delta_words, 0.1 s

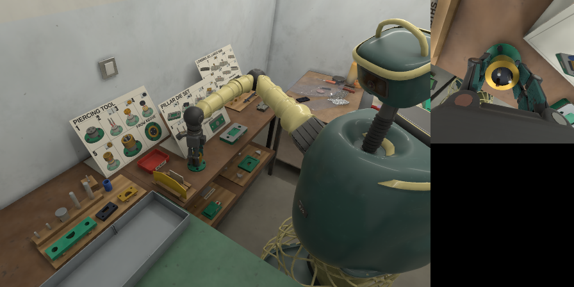R -88 808 889, 0 100 0, 26 0 97, 54. Base. Camera 866, 0 63 78, 100 0 0

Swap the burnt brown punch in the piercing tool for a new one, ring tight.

R right 1 up 1 ccw 9 close 10 B500500500
